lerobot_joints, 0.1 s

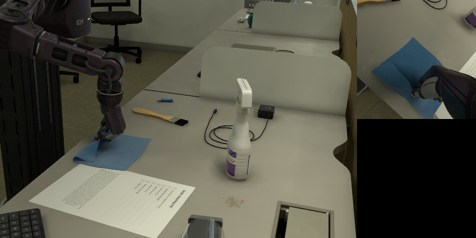R joints 63 76 -81 93 83 -76 14, 368 -402 31, -64 -4 -77, 76 4 -64, 0, tips 11 36 105, 15 43 106, 5 38 53, -9 36 47, -18 35 43. Torso joints 590. Camera 867 -1409 541, -25 89 -38, 96 29 4
{"j1.pos": 62.8, "j2.pos": 76.5, "j3.pos": -80.7, "j4.pos": 93.1, "j5.pos": 83.0, "j6.pos": -76.2, "j7.pos": 14.0, "grip.pos": 0, "thumb_x.pos": 11.4, "thumb_y.pos": 35.9, "thumb_z.pos": 105.3, "index_x.pos": 14.7, "index_y.pos": 42.9, "index_z.pos": 105.5, "middle_x.pos": 5.4, "middle_y.pos": 37.6, "middle_z.pos": 52.5, "ring_x.pos": -8.9, "ring_y.pos": 35.7, "ring_z.pos": 46.8, "little_x.pos": -18.2, "little_y.pos": 34.8, "little_z.pos": 42.9, "t1.pos": 590.4}

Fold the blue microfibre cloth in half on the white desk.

{"j1.pos": 61.6, "j2.pos": 78.5, "j3.pos": -79.6, "j4.pos": 95.1, "j5.pos": 81.1, "j6.pos": -68.4, "j7.pos": 17.1, "grip.pos": 0, "thumb_x.pos": 14.2, "thumb_y.pos": 51.4, "thumb_z.pos": 99.7, "index_x.pos": 16.8, "index_y.pos": 27.1, "index_z.pos": 98.7, "middle_x.pos": 5.4, "middle_y.pos": 37.6, "middle_z.pos": 52.5, "ring_x.pos": -9.1, "ring_y.pos": 36.0, "ring_z.pos": 46.4, "little_x.pos": -17.9, "little_y.pos": 34.8, "little_z.pos": 42.9, "t1.pos": 590.4}
